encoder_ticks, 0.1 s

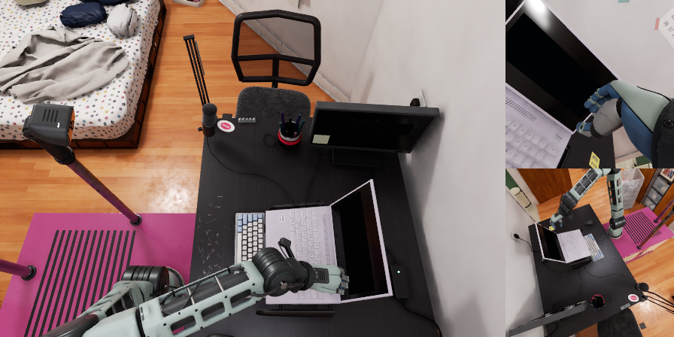R joints -89 -24 -70 110 -59 36 46, 831 -77 311, 26 0 -96, 96 0 26, 27, tips 12 20 104, 17 60 105, 3 60 105, -10 61 102, -23 62 92. Camera 666 -220 1196, -4 46 -88, 100 2 -4
1031,1769,1249,3298,1378,2453,2573,27,12,20,104,17,60,105,3,60,105,-10,61,102,-23,62,92

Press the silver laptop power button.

1077,1774,1256,3346,1328,2390,2618,28,13,19,104,17,60,105,3,60,105,-10,61,102,-23,62,92
